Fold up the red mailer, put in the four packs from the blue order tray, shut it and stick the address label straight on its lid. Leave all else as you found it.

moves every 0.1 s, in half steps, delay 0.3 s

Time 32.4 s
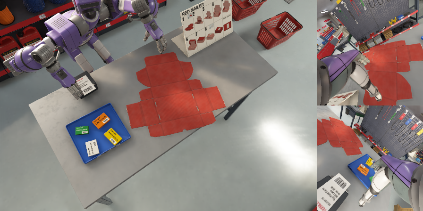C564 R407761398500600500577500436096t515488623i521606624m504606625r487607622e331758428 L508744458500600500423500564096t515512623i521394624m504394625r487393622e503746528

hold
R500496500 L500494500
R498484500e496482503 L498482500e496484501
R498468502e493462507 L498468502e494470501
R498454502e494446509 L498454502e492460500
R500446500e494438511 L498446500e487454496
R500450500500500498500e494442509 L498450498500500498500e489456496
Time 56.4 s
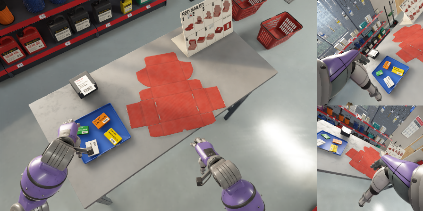C564 R555731305500600500475500597096t515488623i521606624m504606625r487607622e599719228 L438714315500600500525500403096t515512623i521394624m504394625r487393622e407718253

B505486500
B506483500
B507481500
B508478500
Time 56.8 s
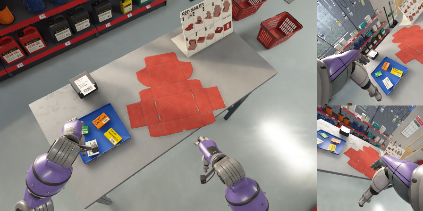C564 R559731307500600500475500597096t515488623i521606624m504606625r487607622e602719230 L442714318500600500525500403096t515512623i521394624m504394625r487393622e411718255

B509476500
B510474500
B511472500
B511470500
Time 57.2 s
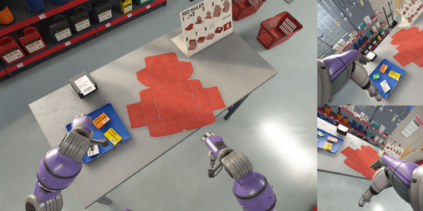C564 R566731312500600500475500597096t515488623i521606624m504606625r487607622e609719235 L450714323500600500525500403096t515512623i521394624m504394625r487393622e418718260

B511467500
B512465500
B513464499
B514463499
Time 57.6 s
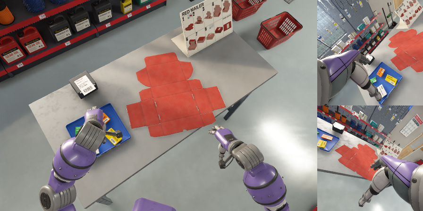C564 R577731320500600500475500597096t515488623i521606624m504606625r487607622e619719242 L460714330500600500525500403096t515512623i521394624m504394625r487393622e428718267

B514462500
B514461500
B514460500
B514461500
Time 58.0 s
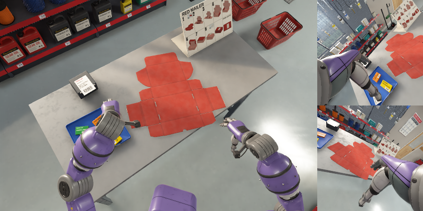C564 R591731329500600500475500597096t515488623i521606624m504606625r487607622e633719251 L474714339500600500525500403096t515512623i521394624m504394625r487393622e441718276

B515459500
B515459500
B515458500
B515459500
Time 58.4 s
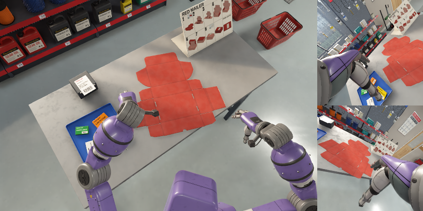C564 R605731338500600500475500597096t515488623i521606624m504606625r487607622e647719261 L489713349500600500525500403096t515512623i521394624m504394625r487393622e456718286

B515459500
B515460500
B515460499
B514460499
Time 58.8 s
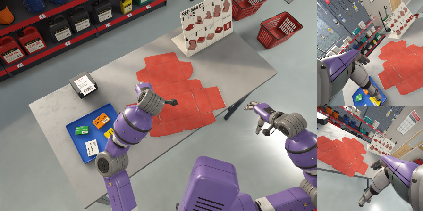C564 R621731349500600500475500597096t515488623i521606624m504606625r487607622e663719271 L504713360500600500525500403096t515512623i521394624m504394625r487393622e471718296

B513462500
B513463500
B513464500
B513465500
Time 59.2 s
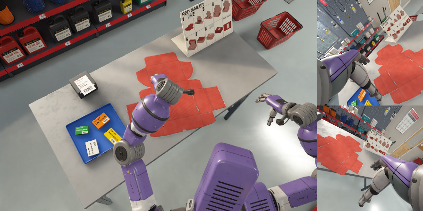C564 R636731359500600500475500597096t515488623i521606624m504606625r487607622e678719281 L519714370500600500525500403096t515512623i521394624m504394625r487393622e486718307

B512467500
B511470500
B511471500
B510473500
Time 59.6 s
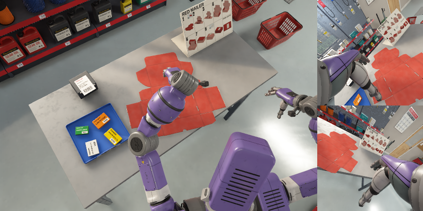C564 R649731368500600500475500597096t515488623i521606624m504606625r487607622e691719290 L532714379500600500525500403096t515512623i521394624m504394625r487393622e500718316

B509475500
B508478500
B507480500
B506482500
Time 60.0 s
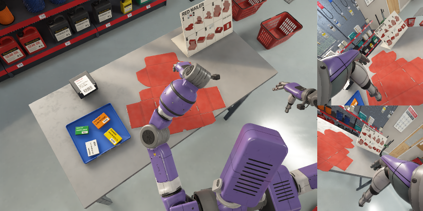C564 R660731375500600500475500597096t515488623i521606624m504606625r487607622e702719298 L543714386500600500525500403096t515512623i521394624m504394625r487393622e510718323

B506484500
B505487500
B503490500
B502493500
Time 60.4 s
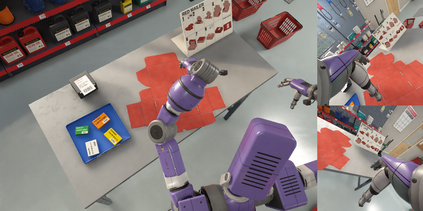C564 R667731380500600500475500597096t515488623i521606624m504606625r487607622e710719303 L550714391500600500525500403096t515512623i521394624m504394625r487393622e518718328

B502496500
hold
hold
hold
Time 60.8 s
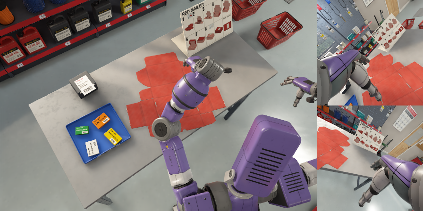C564 R670731382500600500475500597096t515488623i521606624m504606625r487607622e714719306 L554713393500600500525500403096t515512623i521394624m504394625r487393622e522718331

hold
hold
hold
hold
